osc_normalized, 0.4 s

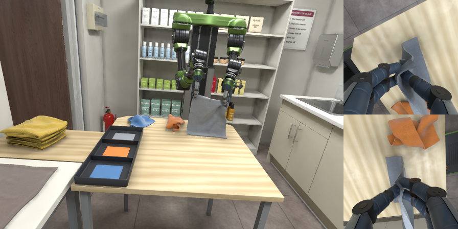R 590 -142 238, 6 -1 -100, -99 14 -6, 0, tips 0 -6 146, 12 4 146, -12 5 148. L 602 49 198, 6 -1 -100, 84 -54 5, 0, tips 0 7 145, 12 -7 146, -12 -6 147. Base. Camera 1784 -359 534, -94 7 -34, 4 100 8

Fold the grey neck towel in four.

[-0.208, 0.003, -0.188, -0.001, 0.037, 0.018, 1.00, 0.000, 0.000, 0.000, 0.000, 0.000, 0.000, 0.000, 0.000, 0.000, -0.219, 0.012, -0.199, 0.007, 0.036, -0.011, 1.00, 0.000, 0.000, 0.000, 0.000, 0.000, 0.000, 0.000, 0.000, 0.000, 0.000, 0.000, 0.000]
